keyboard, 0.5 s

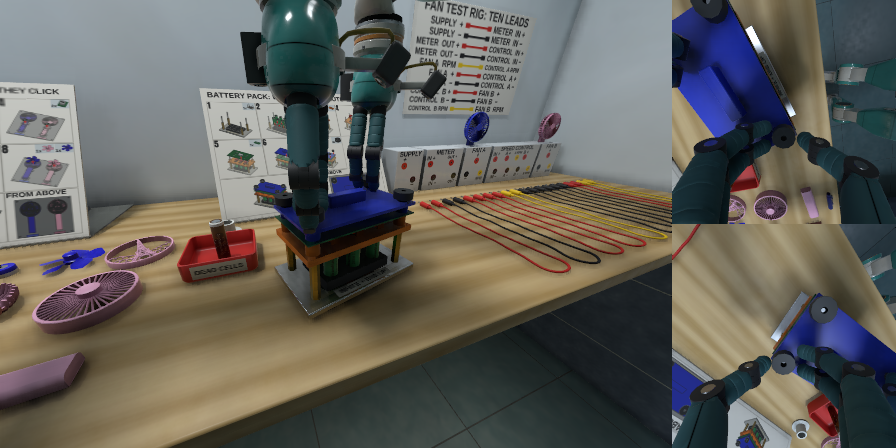R 50 78 339, -1 100 0, -31 0 -95, 27, tips 0 -23 146, 12 22 147, -12 22 146. L -26 77 207, 0 100 -1, 7 -1 -100, 28, tips 0 23 145, 12 -22 147, -12 -22 147. Head -6 25. Camera 203, 0 42 91, 100 0 0

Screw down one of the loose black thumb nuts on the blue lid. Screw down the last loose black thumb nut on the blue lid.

R> r1 s1 q64 L> s1 q64 x1
